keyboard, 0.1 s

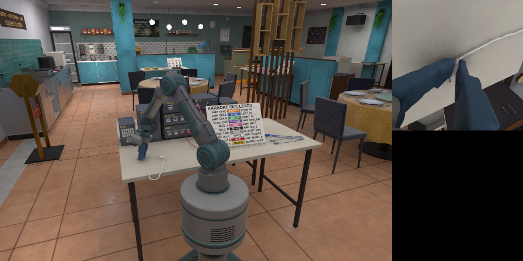R -353 699 1334, -14 93 -35, -18 -37 -91, 7. Base. Camera 1511, 0 36 93, 100 1 0

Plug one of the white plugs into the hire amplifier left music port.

> a7 f1 e2
